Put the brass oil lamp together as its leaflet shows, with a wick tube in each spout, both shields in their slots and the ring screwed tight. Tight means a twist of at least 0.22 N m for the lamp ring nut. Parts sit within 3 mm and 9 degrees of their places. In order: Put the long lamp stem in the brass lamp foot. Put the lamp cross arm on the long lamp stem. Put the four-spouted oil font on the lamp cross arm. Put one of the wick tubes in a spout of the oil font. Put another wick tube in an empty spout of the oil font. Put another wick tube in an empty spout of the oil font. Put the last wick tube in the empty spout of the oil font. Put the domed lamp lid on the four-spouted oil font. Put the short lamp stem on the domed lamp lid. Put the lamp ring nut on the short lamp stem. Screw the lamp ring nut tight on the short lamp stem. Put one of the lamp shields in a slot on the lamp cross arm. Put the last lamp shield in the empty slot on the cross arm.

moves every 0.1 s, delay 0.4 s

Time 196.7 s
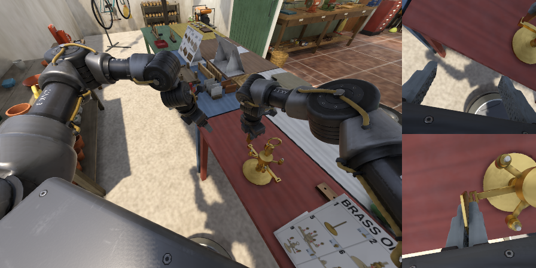C549 R559638367524597511541500409003e566548309 L501612365538587531563500422084e415546351

R502503499
R500505499
R500505500
R500504500
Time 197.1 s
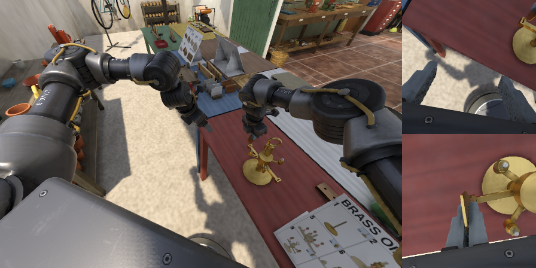C549 R561638367524597511541500409003e568548309 L501612365538587531563500422084e415546351

R500505500
R500505500
R500506500
R500508500
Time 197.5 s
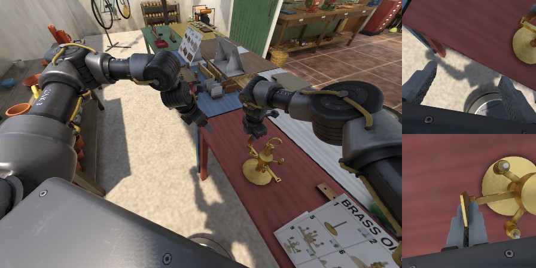C549 R561640367524597511541500409003e569549309 L501612365538587531563500422084e415546351

R500500501
R500500500
hold
hold
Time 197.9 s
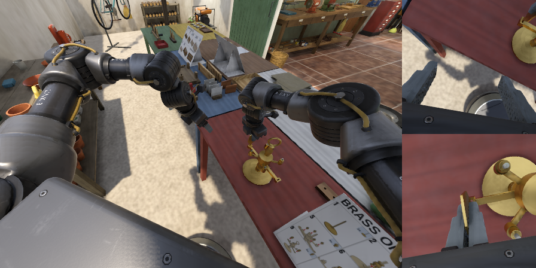C549 R561640367524596511541500409003e568550309 L501612365538587531563500422084e415546352

hold
hold
hold
R501501499
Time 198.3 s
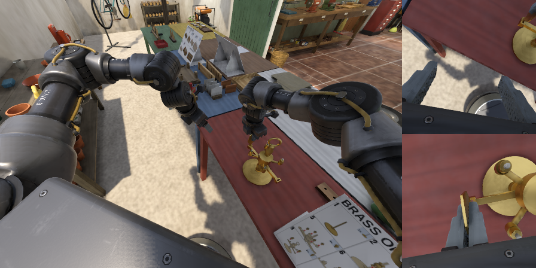C549 R561640367523597511541500409003e568550308 L501612365538587531563500422084e415546351

R502501498
R502501497
hold
R500501499
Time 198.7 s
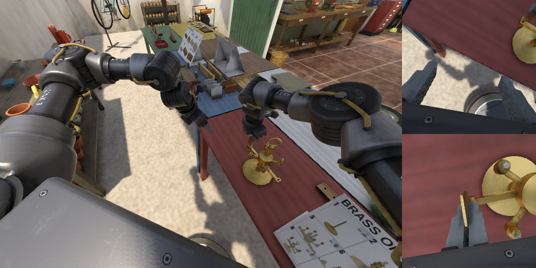C549 R561640367524597511541500409003e568550309 L501612365538587531563500422084e415546351

hold
R500501500
R500502500
R500504500
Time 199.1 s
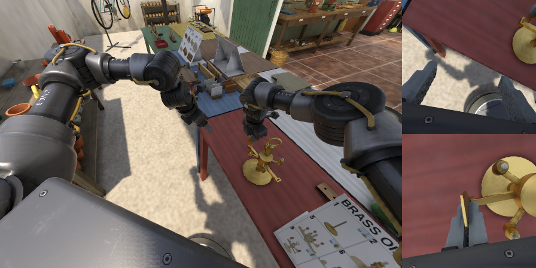C549 R561640366523597511541500409003e570550309 L501612365538587531562500422084e415546351

R500504499
R500504499
R500504499
R500504500
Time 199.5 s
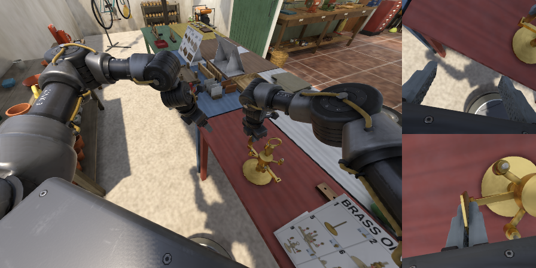C549 R561641366524597511541500409003e569550309 L501612365538587531563500422084e415546351

R500503500
R500502500
hold
hold
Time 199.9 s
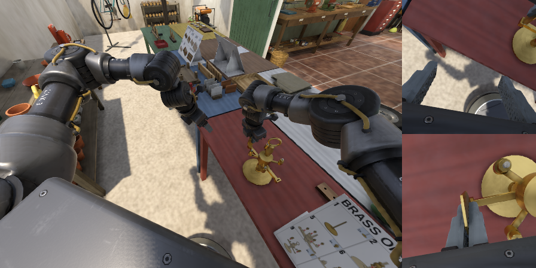C549 R561643366523597511541500409003e569551309 L501612365538587531563500422084e415546351

hold
R499500499500500500524
hold
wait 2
R501500500
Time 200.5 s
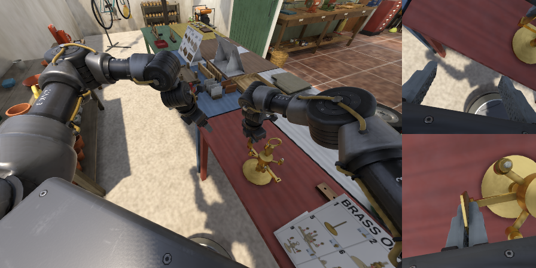C549 R561644366524597511541500409003e569552309 L501612365538587531563500422084e415546351

hold
hold
hold
hold
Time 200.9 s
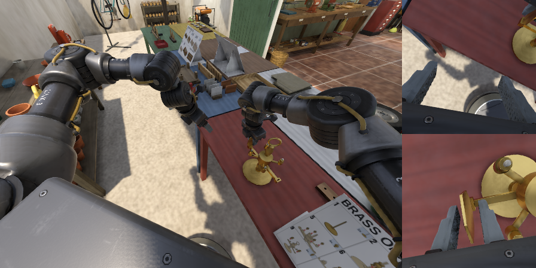C549 R561644366524597511541500409027e569552309 L501612365538587531563500422084e415546351

hold
R500500499
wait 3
R497488498
R494476497
R492466496
R495464495
R508461496e511465495
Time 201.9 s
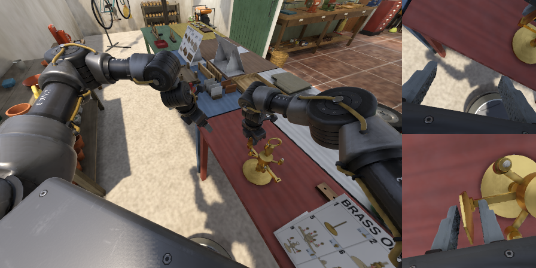C549 R561644366524597511541500409027e569552309 L501612365538587531563500422084e415546351

R525460497500500500500e520462492
R543461498e530465490
R553465497e537472487
R560470491
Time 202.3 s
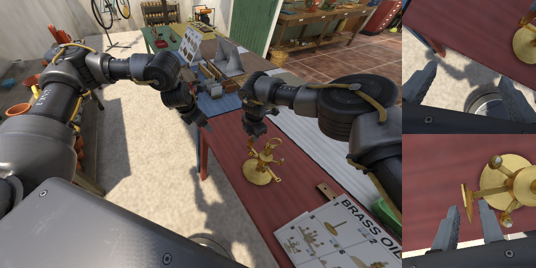C549 R559633365524597511541500409027e571544308 L501612365538587531562500422084e415546351

R562478481500500500504
R560487471
R556497464
R551508457
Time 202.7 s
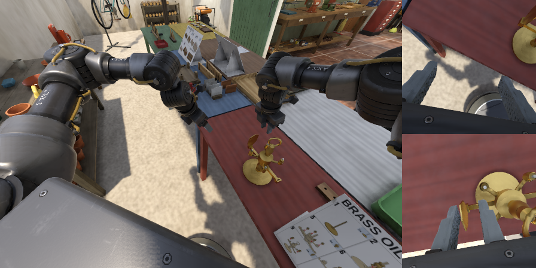C549 R572618364524596511541500409027e581531305 L501612365538587531562500422084e415546351

R548514453e554499466
R545519449e551502463
R543519448
R542519447
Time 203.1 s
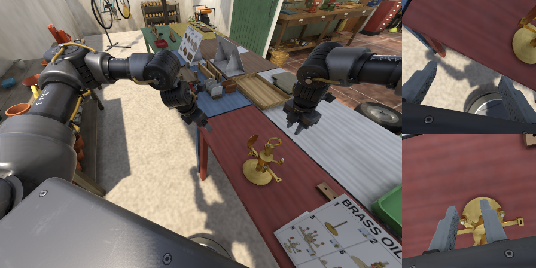C549 R592612356524596512541501409031e603524295 L501612365538587531562500422084e415546351

R541518448
R541520447
R540521447e536511453
R539522447e536520449
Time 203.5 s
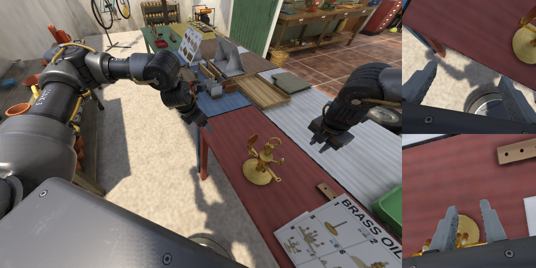C549 R613619336524596512541501409031e623525281 L501612365538587531562500422084e415546351

R538523447499500500504e533524446
R537524445
R537523444e526526436
R535522444e522527433
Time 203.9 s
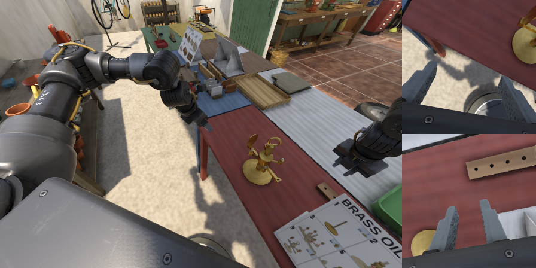C549 R629626316524596512541501409031e640529263 L501612365538587531562500422084e415546351

R535523444500501500497e516527433
R535523446e510526433
R536521447
R534518451
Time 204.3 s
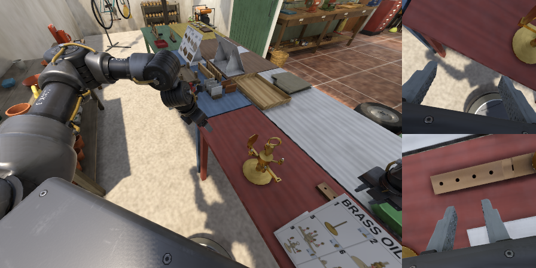C549 R643635295524597511541500409035e651539241 L501612365538587531562500422084e415546351

R529517457
R518511473
hold
hold
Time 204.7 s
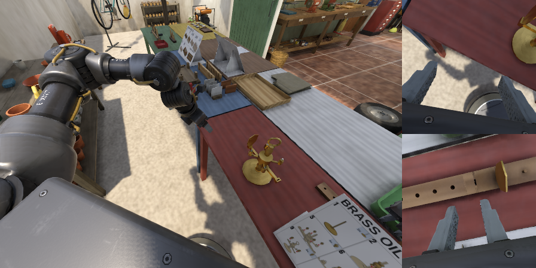C549 R657644275523597511541500409032e656549216 L501612365538587531562500422084e414546351

R500500502
R500500501
R502507501
R505518503
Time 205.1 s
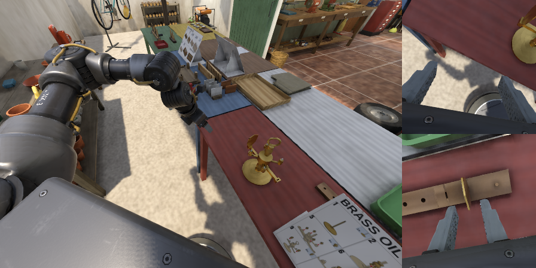C549 R665649263523597511541500409032e656553203 L501612365538587531562500422084e414546352

R507527505
R507528506
R506524505
R504518503
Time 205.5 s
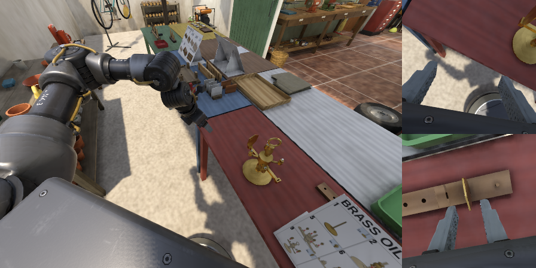C549 R666650263524597511541500409032e656553203 L501613365538587531563500422084e415546351

R503515501
R503513501
R502511502
hold
